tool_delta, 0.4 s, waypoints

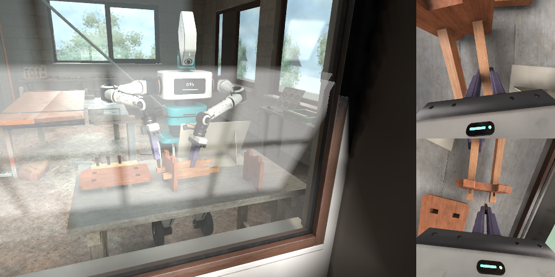R -236 498 1263, 17 98 -6, 46 -13 -88, 7. L -79 597 1404, -24 96 -12, -46 0 89, 24. Base. Camera 668, 1 30 95, 100 -2 0

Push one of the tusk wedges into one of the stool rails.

R523530516496499496493 L500500499500500500476 B500500500
